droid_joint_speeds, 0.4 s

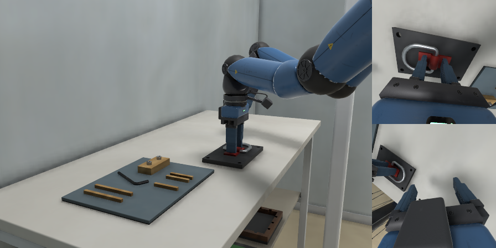R joints 30 32 79 29 -110 -58, 585 -393 934, 21 42 -89, 63 -75 -20, 94. L joints -42 44 49 0 -94 38, 528 -182 871, 0 0 -100, 6 100 0, 36. Torso joints 681. Camera 240 760 1159, 42 -88 -22, -91 -43 0

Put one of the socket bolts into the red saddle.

[0.00, 0.00, 0.00, 0.00, 0.00, 0.00, 0.00, 0.00, 0.00, 0.10, 0.00, -0.10, 0.00, 0.61, 0.000]
